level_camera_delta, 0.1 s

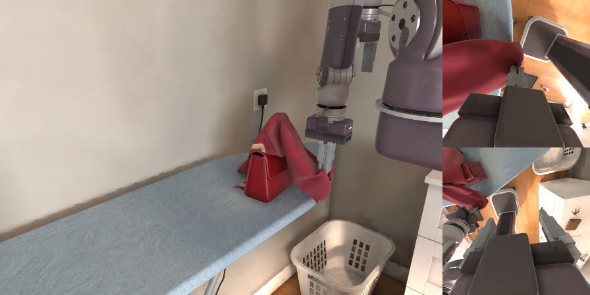R 368 132 939, 0 100 0, 71 0 71, 94. L 248 340 767, 0 100 0, 79 0 -62, 2. Camera 1311, 0 35 94, 100 1 0

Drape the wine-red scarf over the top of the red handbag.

R500500500 L486519511501500500499
